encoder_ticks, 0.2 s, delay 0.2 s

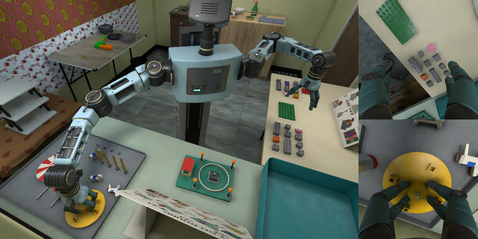R joints 63 68 -71 57 85 -79 -100, 477 -569 812, 1 1 -100, 3 100 1, 36, tips 18 -26 131, 19 26 131, -19 26 131, -19 -26 131. L joints 85 142 -76 131 -79 95 13, 169 504 977, 0 -1 -100, 92 39 0, 112, tips 19 66 131, 19 -66 131, -19 -66 131, -19 66 131. Torso joints 652. Base. Camera 838 -254 1575, -72 12 -69, 16 99 1
2767,2819,1238,2695,3021,1148,907,36,18,-26,131,19,26,131,-19,26,131,-19,-26,131,3012,3660,1181,3539,1144,3128,2201,112,19,66,131,19,-66,131,-19,-66,131,-19,66,131,652,0,0,2048

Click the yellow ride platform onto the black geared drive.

2766,2820,1238,2697,3020,1149,909,27,18,-22,131,19,21,131,-19,21,131,-19,-20,131,3011,3660,1181,3539,1144,3128,2201,112,19,66,131,19,-66,131,-19,-66,131,-19,66,131,652,0,0,2048
